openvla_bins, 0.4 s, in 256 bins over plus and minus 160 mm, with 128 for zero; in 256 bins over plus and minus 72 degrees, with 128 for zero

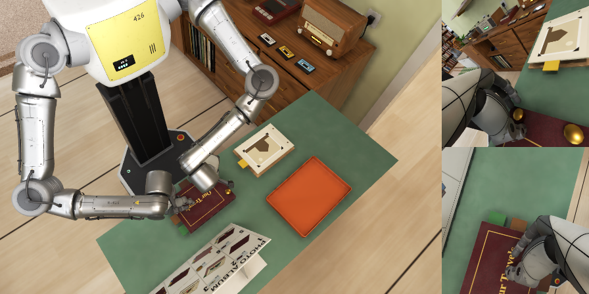R -120 216 1087, 66 15 73, -67 55 49, 10, tips 15 31 134, 17 67 135, 7 47 80, -11 44 72. L -29 107 1156, -1 49 87, -9 87 -49, 38, tips 14 -24 134, 25 -78 135, 6 -78 135, -11 -43 72. Base. Camera 1108, 1 -49 -87

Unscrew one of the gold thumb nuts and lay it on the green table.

128 128 128 128 128 128 53 128 128 128 128 130 128 128 128 128 128 128 128 128 128 128 128 128 128 66 128 125 128 128 132 128 128 132 128 128 128 128 128 128 128
